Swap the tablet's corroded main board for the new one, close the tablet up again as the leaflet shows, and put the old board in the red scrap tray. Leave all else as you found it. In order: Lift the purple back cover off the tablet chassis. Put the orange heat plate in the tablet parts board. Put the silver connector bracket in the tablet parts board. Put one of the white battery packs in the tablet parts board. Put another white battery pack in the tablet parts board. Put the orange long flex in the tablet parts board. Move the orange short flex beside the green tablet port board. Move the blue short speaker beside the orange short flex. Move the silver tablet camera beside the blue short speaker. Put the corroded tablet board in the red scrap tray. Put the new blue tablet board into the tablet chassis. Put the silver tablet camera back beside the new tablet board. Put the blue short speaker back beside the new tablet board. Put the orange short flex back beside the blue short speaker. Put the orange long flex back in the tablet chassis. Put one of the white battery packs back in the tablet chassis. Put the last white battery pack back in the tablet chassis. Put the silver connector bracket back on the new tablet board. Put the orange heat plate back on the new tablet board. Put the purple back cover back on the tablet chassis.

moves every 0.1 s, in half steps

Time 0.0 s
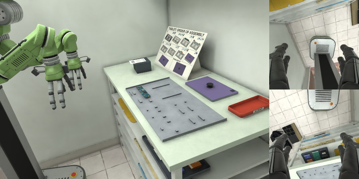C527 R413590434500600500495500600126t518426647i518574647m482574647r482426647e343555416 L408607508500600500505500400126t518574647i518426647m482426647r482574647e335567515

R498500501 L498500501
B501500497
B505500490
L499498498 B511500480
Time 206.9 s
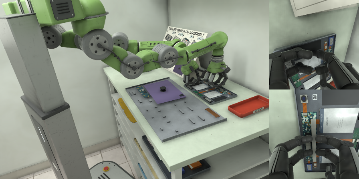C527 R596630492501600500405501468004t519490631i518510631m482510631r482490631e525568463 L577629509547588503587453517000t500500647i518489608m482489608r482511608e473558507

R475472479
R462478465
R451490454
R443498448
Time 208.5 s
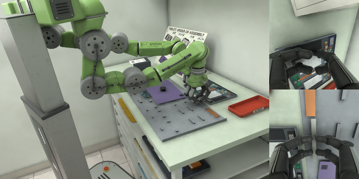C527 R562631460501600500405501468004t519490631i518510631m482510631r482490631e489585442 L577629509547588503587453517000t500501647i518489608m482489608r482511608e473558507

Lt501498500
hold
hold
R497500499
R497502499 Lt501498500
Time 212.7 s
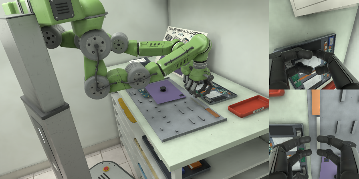C527 R565623462501600500405500468011t518486631i518514631m482513631r482486631e492580443 L577629509547588503587453517000t500500647i518489608m482489608r482511608e473558507

R517484511
R509490507
R503496503
L485522499
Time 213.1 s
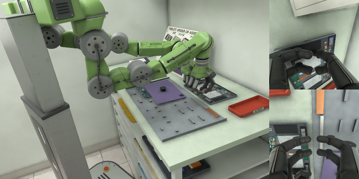C527 R567621463500600500405500468011t518486631i518514631m482513631r482486631e495578444 L577629509547588503587453517000t500500647i518489608m482489608r482511608e473558507

hold
Lt502497499
Rt500494505i500506505m500506505r500494505
Rt500477515i500523515m500523515r500477515
Rt500456517i500545517m500545517r500455517
Rt501450510i500552510m500552510r500448510
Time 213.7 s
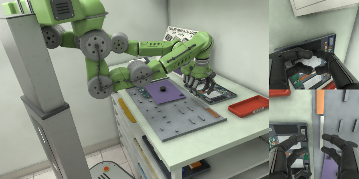C527 R567621463501600500405500468054t518464646i518535646m482534645r482465646e495578444 L577629509547588503587453517000t500500647i518489608m482489608r482511608e473558507

hold
Rt500481497i500520497m500521497r500480497
Rm500508498
Rr500497499
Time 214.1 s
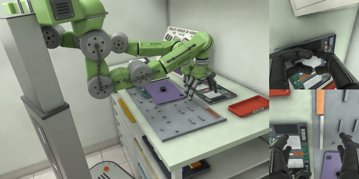C527 R567621463501600500405500468126t518427647i518573647m482573647r482428647e495578444 L577629509547588503587453517000t500500647i518489608m482489608r482511608e473558507

Lt501497500
hold
R501500504t500509500i500495500m500494500r500505500
R509500507t500513500i500489500m500489500r500511500
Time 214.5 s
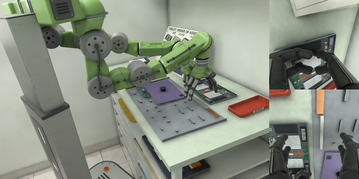C527 R567621463501600500405501468126t518428647i518572647m482573647r482427647e495578444 L577629509547588503587453517000t500500647i518489608m482489608r482511608e473558507

R519502512t500512500i500488500m500488500r500512500
R531500521t500508500i500489500m500489500r500511500
R539500526t500506500i500489500m500488500r500511500
R544500529i500489500m500488500r500511500
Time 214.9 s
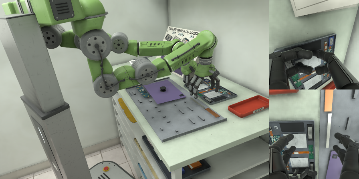C527 R573622467500600500405500468099t518442647i518558647m482558647r482442647e502577447 L577629509547588503587453517000t500500647i518489608m482489608r482511608e473558507

R546500528t500505500i500489500m500488500r500511500 Lt502497499
R546502528t500506500i500489500m500489500r500511500
R544506527501500497500t500507500i500496500m500495500r500504500
R539516524t500508500i500496500m500496500r500504500
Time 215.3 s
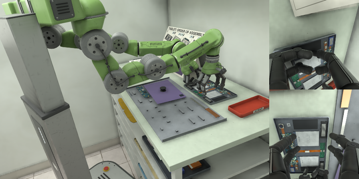C527 R583622472500600500405500468080t518449647i518545647m482545647r482454647e511575451 L578629509547588503587453517000t500500646i518489608m482489608r482511608e473558507

R531520521t500508500i500497500m500498500r500503500
R519520512t500501500i500492499m500492499r500507499
R509514507t500498500i500499500m500499500r500501500 Lt502498500
R501508504t500502500i500500499r500501500
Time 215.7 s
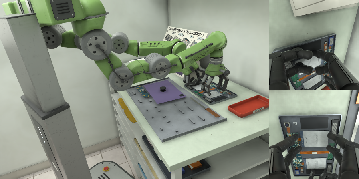C527 R587626475500600500405500468070t518454647i518540646m482540646r482459646e515575453 L578629509547588503587453517000t500500646i518489608m482489608r482511608e473558507

Rt500506500i500494500m500494500r500507500
Rt500501500i500501500m500501500r500499500
Rt500501500r500499500
Rr500496500
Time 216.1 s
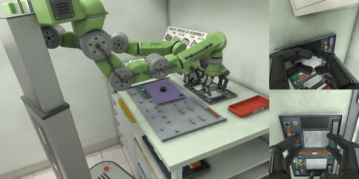C527 R588627475501600500405501468068t518456647i518541647m482540647r482459647e515576453 L577629509547588503587453517000t500500646i518489608m482489608r482511608e473558507

hold
R497502499
R496504499
R496506501 Lt502497500
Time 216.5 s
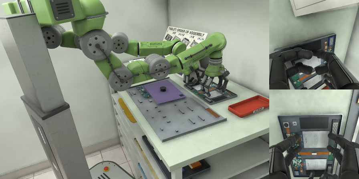C527 R587627475501600500405501468069t518457647i518542647m482542647r482458647e514576452 L577629509547588503587453517000t500500646i518489608m482489608r482511608e473558507

R496506501
R496506501
R498506501
R500504500
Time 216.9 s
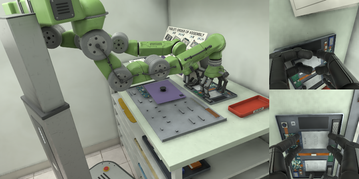C527 R587629475501600500405501468069t518457647i518542647m482542647r482458647e514577452 L577629509547588503587453517000t500500647i518489608m482489608r482511608e473558507

R500502500
R500502500500502500500
hold
R498502501
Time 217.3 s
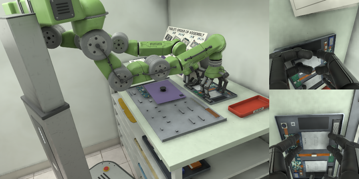C527 R587629475501600500405501469069t518457647i518542647m482542647r482458647e514577452 L577629509547588503587453517000t500500647i518489608m482489608r482511608e473558507

R498502501
hold
Lt501497500
hold
Rm500501500
Lt502497500
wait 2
Rt500505500i500495500m500495500r500505500
hold
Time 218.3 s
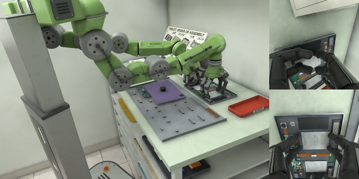C527 R587629475501600500405501469065t518459647i518541646m482541646r482458647e514577452 L577629509547588503587453517000t500499647i518489608m482489608r482511608e473558507

Rt500505500r500505500
Rt500505500i500499500m500499500r500501500
Rt500507499i500490499m500490499r500510499 Lt502498500
Rt500515497i500478496m500478496r500522496
Rt500523495i500466492m500466492r500533492
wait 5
R499498503
hold
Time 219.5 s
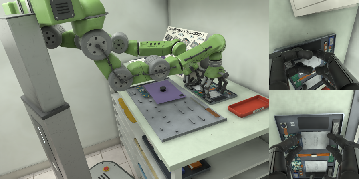C527 R587629475500600500405500469056t518467646i518539647m482540647r482458647e514577452 L577629509547588503587453517000t500500647i518489608m482489608r482511608e473558507

R500500500500500500500 Lt502498500
R503500501t500486504i500496500m500495500r500513500
Ri500496499r500516499
Ri500495499m500495499r500518498 Lt502496498
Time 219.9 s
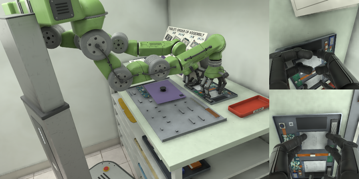C527 R587629475500600500405500468050t518471646i518537647m482538647r482456647e514577452 L577629509547588503587453517000t500501648i518489608m482489608r482511608e473558507

Rm500493499r500519498
Rt500498500i500492499m500491499r500520498 Lt502496499
Rt500494500i500493499m500493499r500519498
R498500501t500487500i500499499m500499499r500514498
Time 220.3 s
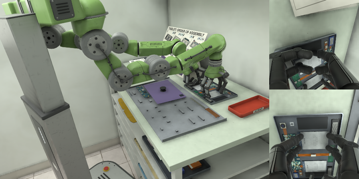C527 R587629475501600500405501468057t518465647i518539647m482539647r482457647e514577453 L577629509547588503587453517000t500501647i518489608m482489608r482511608e473558507

R499498503t500488500i500502499m500501499r500512498
Rt500493500i500502499m500502499 Lt501495499
R496498501i500502499m500502499
R496498501500498500500i500502500r500510498
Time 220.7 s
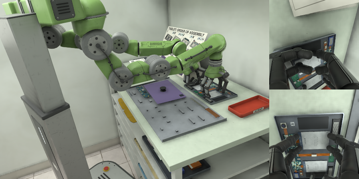C527 R587629476501600500405500469069t518456647i518541646m482541646r482459647e514577453 L578629509547588503587453517000t500499646i518489608m482489608r482511608e473558507

R499496503t500501500i500503500m500502500
R501496504500496500500r500509499 Lt502497500
Rr500508499
Rr500495501 L485520499t502497499
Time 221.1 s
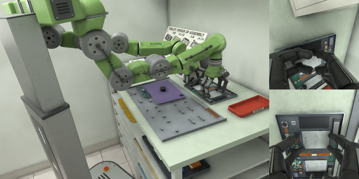C527 R587629476501600500406500467070t518457647i518543646m482543646r482467646e515577453 L577629509547588503587453517000t500500647i518489608m482489608r482511608e473558507

Rr500491501
Rr500491501 L485522499
Rr500494500
hold
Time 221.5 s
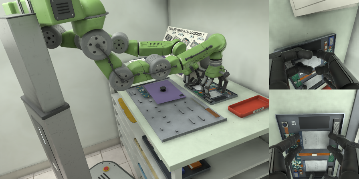C527 R588629476501600500406501467070t518457647i518543646m482543646r482457647e515577453 L578629509547588503587453517000t500500647i518489608m482489608r482511608e473558507

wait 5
R497502499
R499506498
R499508498 Lt501495500
R500508500
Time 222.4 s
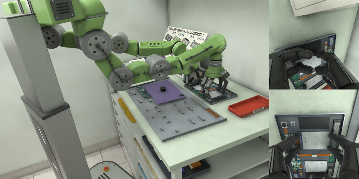C527 R588629476501600500406501467071t518457647i518544646m482543646r482456646e515577453 L577629509547588503587453517000t500500647i518489608m482489608r482511608e473558507

Ri500500501
Rm500500501 L487522498
R497508499 Lt502497499
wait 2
Rm500501501 Lt502496498
hold
